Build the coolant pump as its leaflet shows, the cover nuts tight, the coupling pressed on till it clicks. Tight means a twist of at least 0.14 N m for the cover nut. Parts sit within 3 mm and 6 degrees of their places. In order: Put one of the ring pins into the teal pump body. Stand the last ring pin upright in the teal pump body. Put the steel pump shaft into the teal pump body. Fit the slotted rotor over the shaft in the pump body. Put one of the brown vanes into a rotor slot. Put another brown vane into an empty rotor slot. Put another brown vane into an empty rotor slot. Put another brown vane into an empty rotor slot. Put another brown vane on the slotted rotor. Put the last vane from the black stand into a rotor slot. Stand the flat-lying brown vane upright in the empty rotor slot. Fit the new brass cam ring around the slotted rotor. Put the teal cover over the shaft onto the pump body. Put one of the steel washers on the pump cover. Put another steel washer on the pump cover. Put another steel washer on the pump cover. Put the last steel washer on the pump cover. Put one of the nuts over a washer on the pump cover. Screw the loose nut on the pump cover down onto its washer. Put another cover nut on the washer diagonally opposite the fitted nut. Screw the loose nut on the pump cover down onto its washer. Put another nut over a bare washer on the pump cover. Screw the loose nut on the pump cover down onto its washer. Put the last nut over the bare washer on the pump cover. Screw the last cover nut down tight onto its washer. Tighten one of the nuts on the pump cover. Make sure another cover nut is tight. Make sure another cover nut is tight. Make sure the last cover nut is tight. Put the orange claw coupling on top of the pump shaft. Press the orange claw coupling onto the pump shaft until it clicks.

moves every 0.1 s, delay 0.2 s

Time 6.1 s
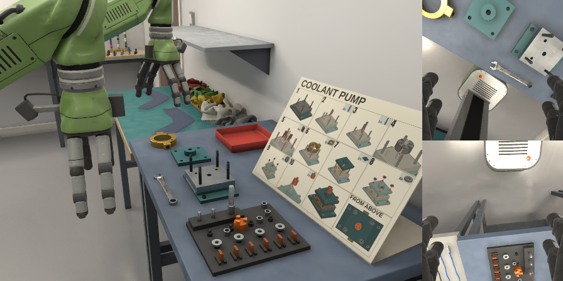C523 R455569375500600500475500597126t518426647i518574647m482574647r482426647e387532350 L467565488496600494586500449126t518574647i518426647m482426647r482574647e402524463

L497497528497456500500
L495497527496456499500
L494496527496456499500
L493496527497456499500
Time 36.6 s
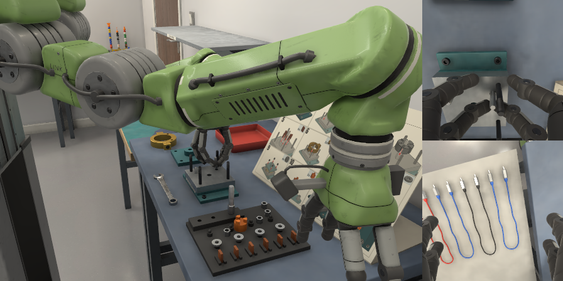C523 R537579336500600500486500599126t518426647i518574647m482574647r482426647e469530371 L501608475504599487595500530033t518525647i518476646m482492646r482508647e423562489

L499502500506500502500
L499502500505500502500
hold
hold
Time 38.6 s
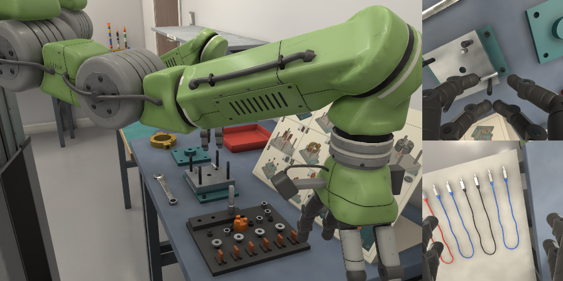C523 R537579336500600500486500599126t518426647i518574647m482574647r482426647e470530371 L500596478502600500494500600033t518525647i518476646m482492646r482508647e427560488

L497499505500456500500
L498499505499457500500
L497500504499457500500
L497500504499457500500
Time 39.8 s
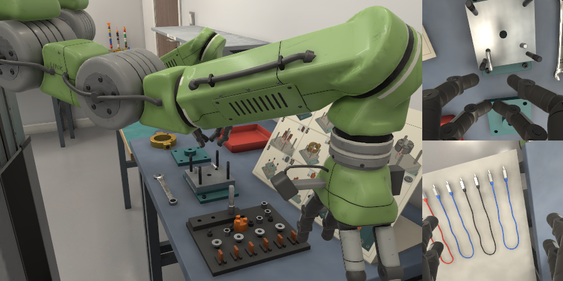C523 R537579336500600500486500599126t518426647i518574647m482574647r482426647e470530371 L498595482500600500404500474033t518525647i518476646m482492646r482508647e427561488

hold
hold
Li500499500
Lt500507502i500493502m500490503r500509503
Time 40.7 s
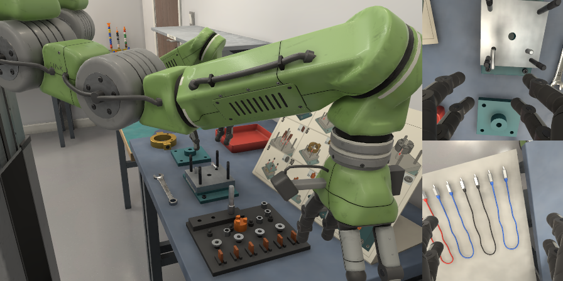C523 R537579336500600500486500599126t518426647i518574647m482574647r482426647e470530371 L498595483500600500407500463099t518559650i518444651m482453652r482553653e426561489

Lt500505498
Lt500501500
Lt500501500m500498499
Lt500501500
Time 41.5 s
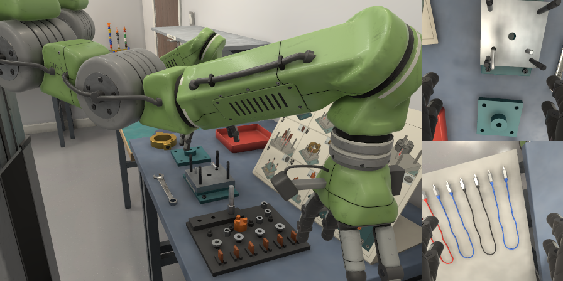C523 R537579336500600500486500599126t518426647i518574647m482574647r482426647e470530371 L498596483500600500407500464125t518570647i518429647m482429647r482571647e426561489

L499501502t500493499i500510499m500511499r500490499e500498500
L499501502t500495499i500510499m500511499r500490499e499498500
L499501501t500495500i500511500m500511500r500490500
L499501501t500494500i500512500m500513500r500489500
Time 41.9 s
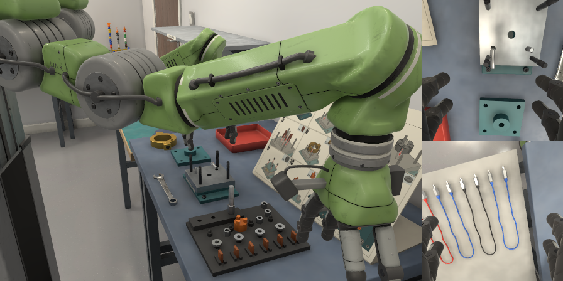C523 R537579336500600500486500599126t518426647i518574647m482574647r482426647e469530371 L498596483500600500406500466099t518558646i518443647m482444646r482557647e426560489

L499501501500501499500t500493501i500512497m500513495r500488498
L499502502t500492500i500512493m500512491r500489495
Lt500492500i500512487m500512485r500488489
L498501502t500492498i500512487m500511489r500488486
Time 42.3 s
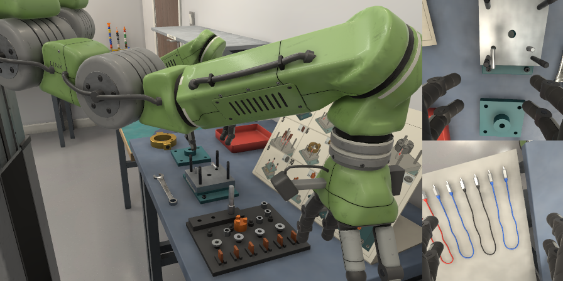C523 R537579336500600500486500599126t518426647i518574647m482574647r482426647e469530371 L498597483501600500406501467076t518550647i518458644m482460642r482543645e425561489

L498501502t500492494i500511491m500511493r500489489
L499503501t500491490i500510495m500511497r500490493
L500505501t500490487i500509499m500510499r500490498
L499509501t500489489i500506499m500506499r500489499
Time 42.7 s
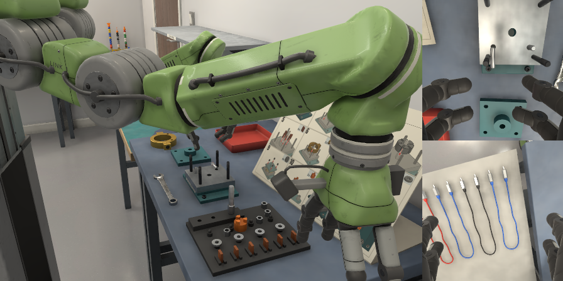C523 R537579336500600500486500599126t518426647i518574647m482574647r482426647e469530371 L498598484501600500406501467052t518539641i518472631m482473631r482529631e425561489

L499511500t500491494i500505500m500505500r500495500
L499513500t500493498i500505500m500504500r500495500
L499515499t500494499m500503500
L499515499t500495500
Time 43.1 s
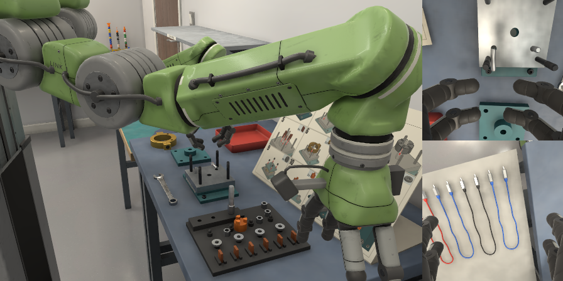C523 R537579336500600500486500599126t518426647i518574647m482574647r482426647e469530371 L498603484500600500406500467033t518527631i518479631m482480631r482520630e424562489

L499514499t500493500
L499512499
L499509500t500499499i500502499m500502499r500498499
Lt500498498i500506497m500506497r500494497
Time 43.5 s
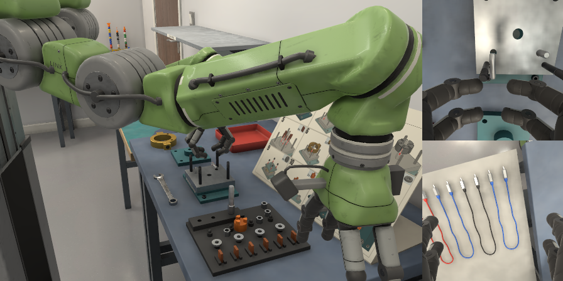C523 R537579336500600500486500599126t518426647i518574647m482574647r482426647e469530371 L498609483500600500406500467023t518520631i518482631m482482630r482518631e423563489

L499501501t500500499i500501500m500501500r500499500
Lt500498501i500499501m500498501r500502501
Lt500499501
Lr500502501
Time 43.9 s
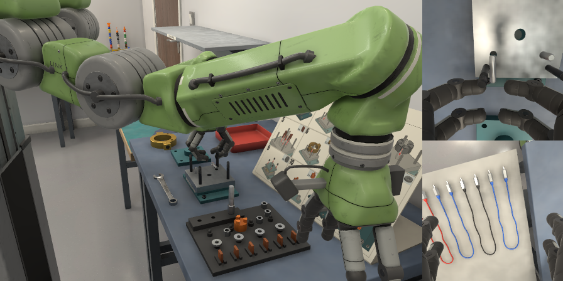C523 R537579336500600500486500599126t518426647i518574647m482574647r482426647e469530371 L498610483501600500406501467019t518519630i518484630m482484630r482516630e422563489

L500503501i500499500
L500508501
L500509501
L499508500
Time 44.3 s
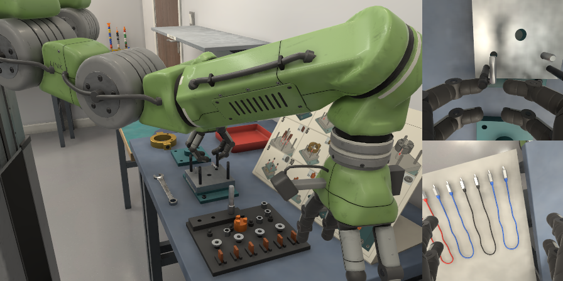C523 R537579336500600500486500599126t518426647i518574647m482574647r482426647e469530371 L499612483500600500406501467020t518518631i518482631m482482630r482518631e422563489

L499504501500501500500
hold
L499500501
hold
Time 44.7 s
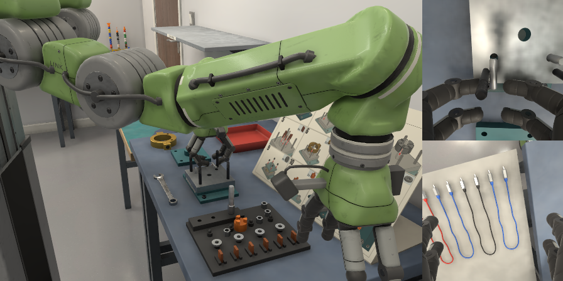C523 R537579336500600500486500599126t518426647i518574647m482574647r482426647e469530371 L499614483500600500405500468020t518518630i518482630m482482630r482518631e422563489

Lt500498500i500502500m500501500r500498500
Lt500495500i500505500m500505500r500495500
hold
Lt500496500i500505500m500505500r500495500
Lt500497500i500505500m500505500r500495500
Lt500497500i500505500m500505500r500495500
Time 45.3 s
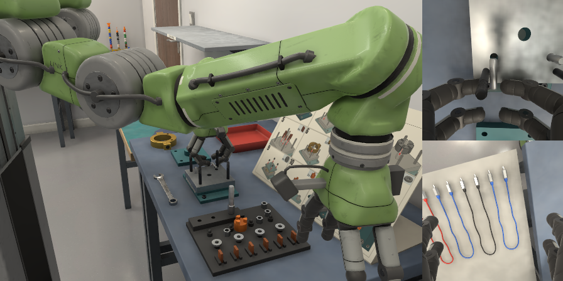C523 R537579336500600500486500599126t518426647i518574647m482574647r482426647e469530371 L499614483500600500405500468012t518514630i518486630m482486630r482514631e422563489

Lt500497500i500505500m500505500r500495500
Lt500497500i500505500m500505500r500495500
L499498501t500501500i500499500m500505500r500495500
L499495501t500500499i500502499m500501499r500499499
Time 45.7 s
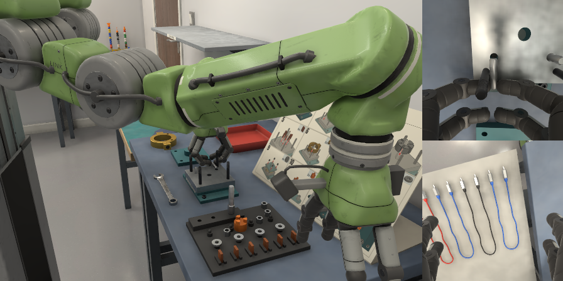C523 R537579336500600500486500599126t518426647i518574647m482574647r482426647e469530371 L499614483500600500405500468004t518511631i518491631m482491631r482508631e422563489

L498493500t500497498i500505497m500503497r500496497
L497491500t500495498i500507496m500505496r500494496
L497490500i500506497m500506497
L497490500
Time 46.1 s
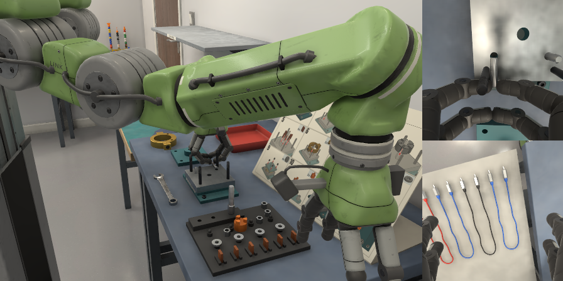C523 R537579336500600500486500599126t518426647i518574647m482574647r482426647e469530371 L498612483500600500405500468000t518509630i518494629m482493630r482506630e422563489

L498493500t500498499i500504498r500494497
hold
Lt500497499m500506497
hold
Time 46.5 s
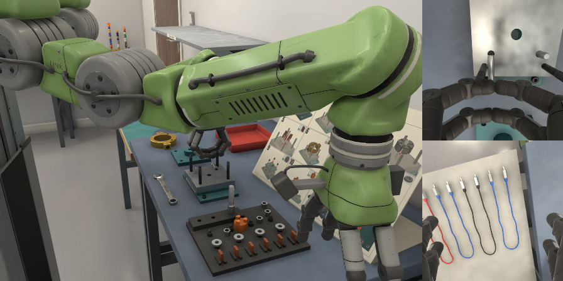C523 R537579336500600500486500599126t518426647i518574647m482574647r482426647e469530371 L498608482500600500405501468000t518508629i518495629m482494630r482506630e422563489

hold
L500501502t500500499i500501499m500503498r500497498
L501502502500501500500t500505501i500494501m500496500r500505500
L501503502t500510502i500488502m500489501r500511501
L500504501t500510502i500488502m500489501r500512501
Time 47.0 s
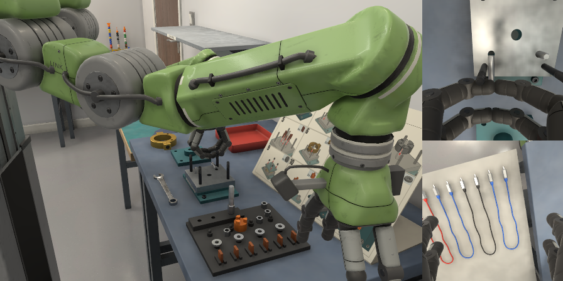C523 R537579336500600500486500599126t518426647i518574647m482574647r482426647e469530371 L498609483500600500405500468000t518508629i518495629m482494630r482506630e423563489

L499505501t500506500i500491501
L499506501
L499506501
L499506501
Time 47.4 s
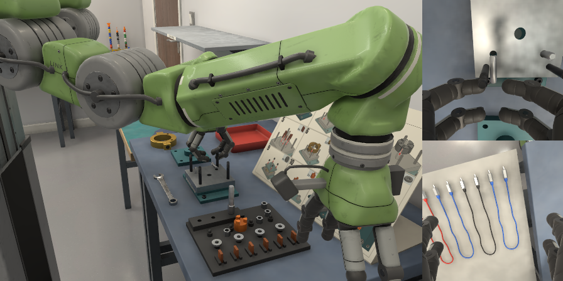C523 R537579336500600500486500599126t518426647i518574647m482574647r482426647e469530371 L498611483500600500405500469019t518518631i518483631m482483631r482517631e423563489

L499506500
L499505501
L499503500
hold
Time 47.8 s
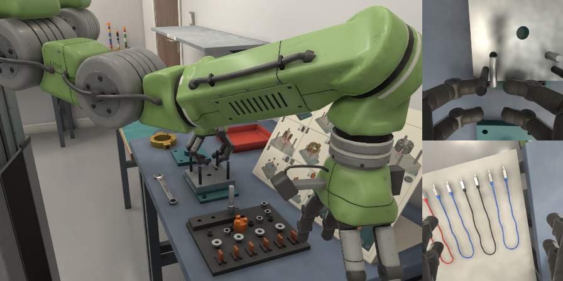C523 R537579336500600500486500599126t518426647i518574647m482574647r482426647e469530371 L498614483500600501405500469020t518518630i518482631m482482631r482518631e422563489

hold
Lt500498501i500501501m500502500r500498500
Lt500495501i500504501m500505500r500494500
hold
Lt500496500i500505500m500505499r500494499
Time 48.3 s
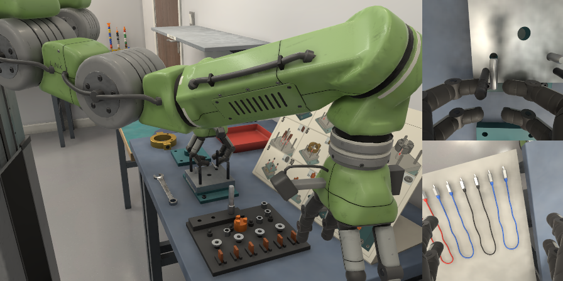C523 R537579336500600500486500599126t518426647i518574647m482574647r482426647e469530371 L499614483500600500405500469017t518516630i518483630m482484631r482517631e422563489

Lt500497500i500505500m500505500r500494499
Li500505500m500505500r500495500
Lt500497500i500504500m500505500r500495500
Lt500497501i500504501m500505500r500495500
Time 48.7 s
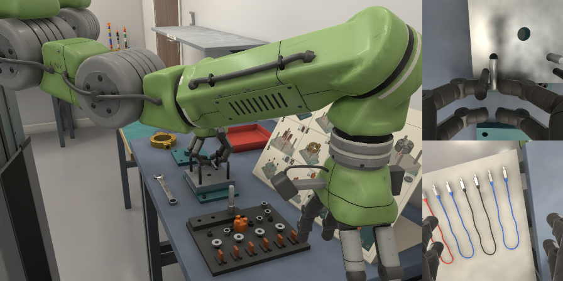C523 R537579336500600500486500599126t518426647i518574647m482574647r482426647e469530371 L499614483500600500405500469006t518511630i518489630m482490631r482509630e422563489

Lt500501501i500500501m500503500r500498500
Lt500500499i500503498m500502498r500498498
Lt500499498i500505497m500504497r500496497
hold
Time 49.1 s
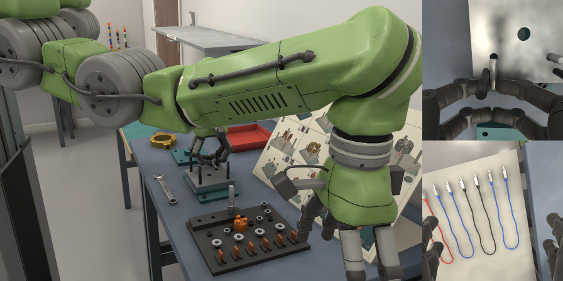C523 R537579336500600500486500599126t518426647i518574647m482574647r482426647e469530371 L499614483500600500405500469004t518511630i518490631m482493631r482507631e422563489

L499499501t500497499i500505498m500505498r500495498
L499498501
L499497501
L498496501t500497499
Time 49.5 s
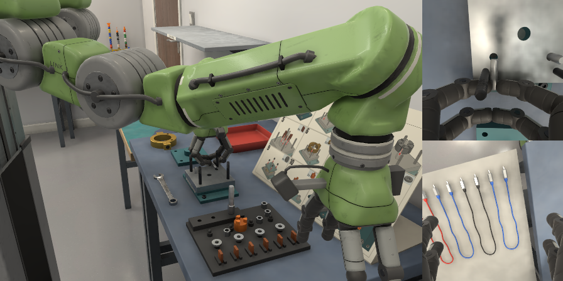C523 R537579336500600500486500599126t518426647i518574647m482574647r482426647e469530371 L499614483500600500405500469003t518510630i518492630m482494630r482506630e422563489

L498494500t500496498i500505498m500505497r500494497
L498493500
L498493500t500495498i500507497m500507496r500493496
L497493501
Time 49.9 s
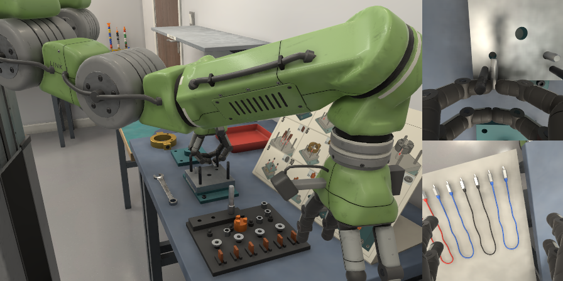C523 R537579336500600500486500599126t518426647i518574647m482574647r482426647e469530371 L498612483500600500405500469002t518510630i518492630m482494630r482506630e422563489

L498495501t500495497i500509495m500508495r500492495
hold
hold
L498489501
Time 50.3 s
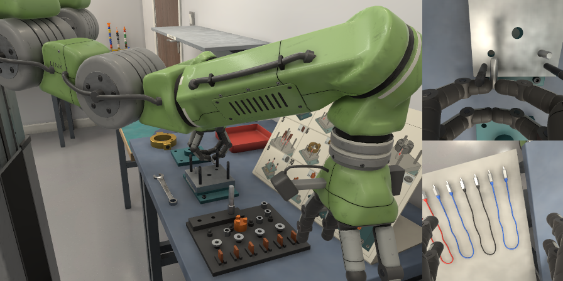C523 R537579336500600500486500599126t518426647i518574647m482574647r482426647e469530371 L498610483500600500405500469002t518509630i518492631m482494630r482505630e422563489

L498478501500501500500
L498472501500506500500
L498473500500512501500
L499481499500522501500
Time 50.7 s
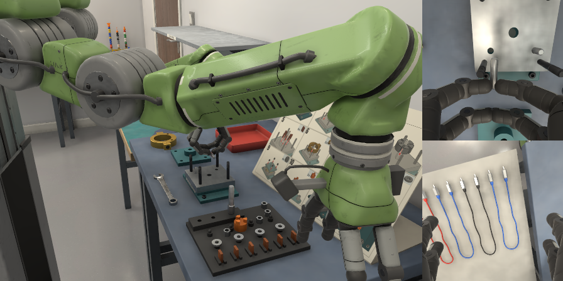C523 R537579336500600500486500599126t518426647i518574647m482574647r482426647e469530371 L498603483501600500404501472002t518509630i518492631m482494630r482505630e423562489

L502489498500531500500
L503495498500537500500
L504497497500539501500
L504498496500540501500
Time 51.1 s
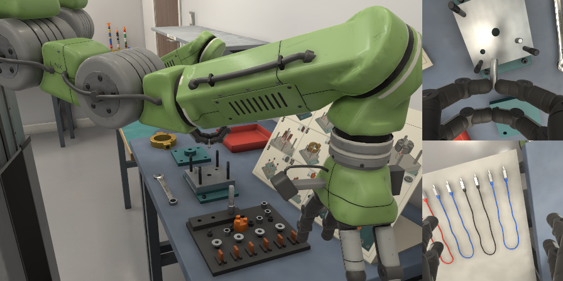C523 R537579336500600500486500599126t518426647i518574647m482574647r482426647e469530371 L498597482500600500401500512002t518509630i518492631m482494630r482505630e425560489

L503499495500540500500
L503499494500540499500
L503498492500540499500
L502499492501540499500
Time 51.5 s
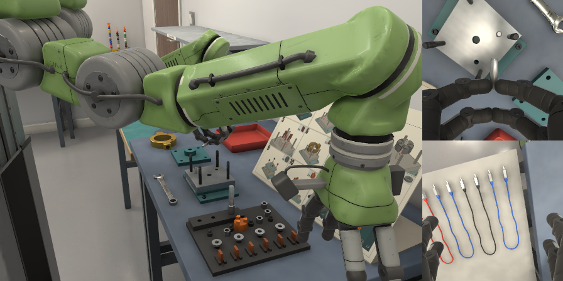C523 R537579336500600500486500599126t518426647i518574647m482574647r482426647e469530371 L500597480500600501423500564002t518509630i518492631m482494630r482505630e427559488

L501499492500540499500
L501499492500540499500
L501499492500540499500
L499499491500540499500
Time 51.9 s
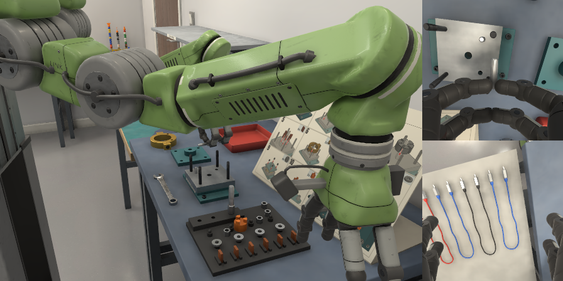C523 R537579336500600500486500599126t518426647i518574647m482574647r482426647e469530371 L501596476502600501471500596002t518509630i518492631m482494630r482505630e428557487

L498499491500539499500
L497499491500540499500
L497499492500540499500
L496499492499540499500
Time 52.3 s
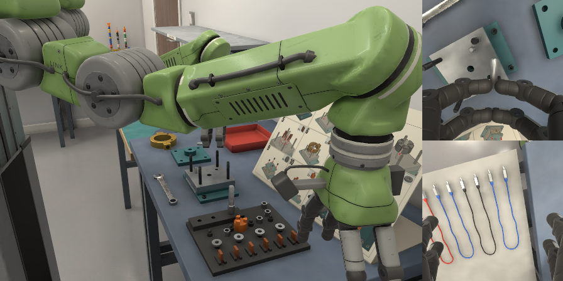C523 R537579336500600500486500599126t518426647i518574647m482574647r482426647e469530371 L501596472503600500528500596002t518509630i518492631m482494630r482505630e427556487

L496499493499539499500
L495500493499540499500
L495499494499540499500
L494498494498539499500
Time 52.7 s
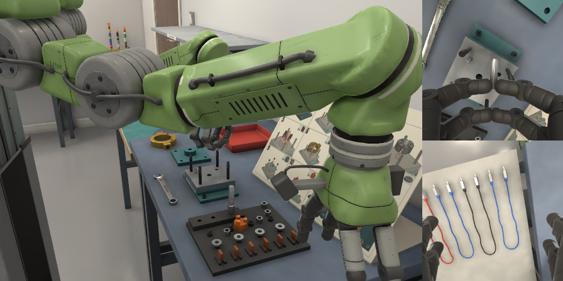C523 R537579336500600500486500599126t518426647i518574647m482574647r482426647e469530371 L500596468503600497576500565002t518509630i518492631m482494630r482505630e426555487

L493499495498539499500
L494499495497540499500
L495499496495539499500
L497499497494531500500
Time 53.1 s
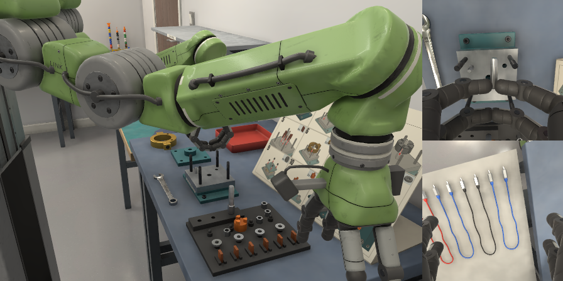C523 R537579336500600500486500599126t518426647i518574647m482574647r482426647e469530371 L498596466501600493599500514002t518509630i518492631m482494630r482505630e424553487

L497499499494524501500
L498498500494520501500
L498499500494518501500
L499499500492517503500
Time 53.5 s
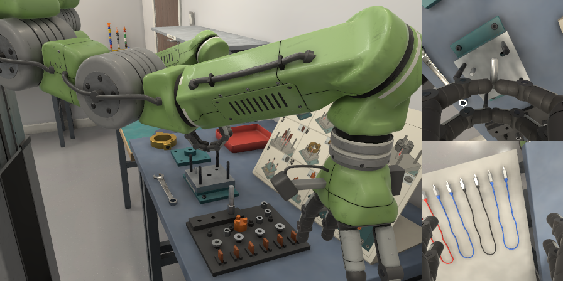C523 R537579336500600500486500599126t518426647i518574647m482574647r482426647e469530371 L497596464496599484597500475002t518509630i518492631m482494630r482505630e425552488

L499498500491517504500
L500498501490516505500
L500499501489514505500
L501499502487509507500
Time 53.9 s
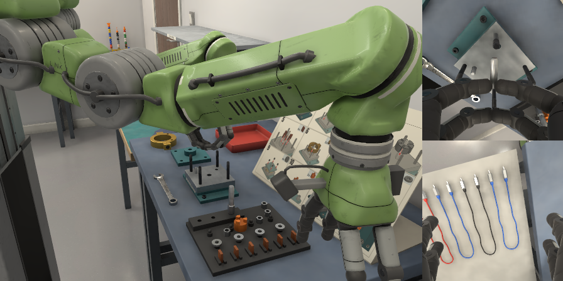C523 R537579336500600500486500599126t518426647i518574647m482574647r482426647e469530371 L497595464486596475588500452002t518509630i518492631m482494630r482505630e430549488

L501500503485503509500
L502500503484499510500
L501501503484498510500
L501503503486498509500
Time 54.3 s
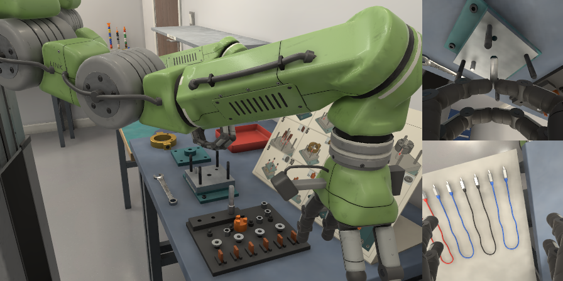C523 R537579336500600500486500599126t518426647i518574647m482574647r482426647e469530371 L497595464472586457584500446002t518509630i518492631m482494630r482505630e437547490

L501505503488497507500
L501506503489497506500
L500507503489497506500
L500509502492497505500
